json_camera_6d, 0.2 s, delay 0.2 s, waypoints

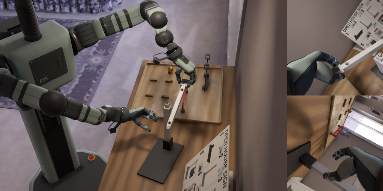R 36 122 1477, 83 56 -7, 46 -59 66, 52, tips 13 7 105, 20 71 105, 5 72 105, -9 34 55. L 167 -50 1391, 3 79 61, -91 -23 35, 25, tips 13 -18 105, 20 -56 105, 5 -55 105, -9 -36 47. Base. Camera 1918, -5 -76 -65
{"right": {"position": [0.036, 0.122, 1.477], "rotation": [-0.329, 0.579, 0.746, 0.459, -0.592, 0.662], "gripper": 0.052, "thumb": [0.013, 0.007, 0.105], "index": [0.020, 0.071, 0.105], "middle": [0.005, 0.072, 0.105], "ring": [-0.009, 0.034, 0.055]}, "left": {"position": [0.167, -0.050, 1.391], "rotation": [-0.418, 0.565, -0.712, -0.908, -0.233, 0.348], "gripper": 0.025, "thumb": [0.013, -0.018, 0.105], "index": [0.020, -0.056, 0.105], "middle": [0.005, -0.055, 0.105], "ring": [-0.009, -0.036, 0.047]}, "base": [0.000, 0.000, 0.000]}

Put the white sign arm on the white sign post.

{"right": {"position": [0.036, 0.123, 1.478], "rotation": [-0.334, 0.572, 0.750, 0.458, -0.597, 0.659], "gripper": 0.052, "thumb": [0.013, 0.007, 0.105], "index": [0.020, 0.071, 0.105], "middle": [0.005, 0.072, 0.105], "ring": [-0.009, 0.034, 0.055]}, "left": {"position": [0.108, -0.013, 1.333], "rotation": [-0.433, 0.553, -0.712, -0.901, -0.246, 0.357], "gripper": 0.010, "thumb": [0.015, -0.049, 0.093], "index": [0.018, -0.042, 0.101], "middle": [0.004, -0.040, 0.099], "ring": [-0.009, -0.035, 0.047]}, "base": [0.000, 0.000, -0.001]}
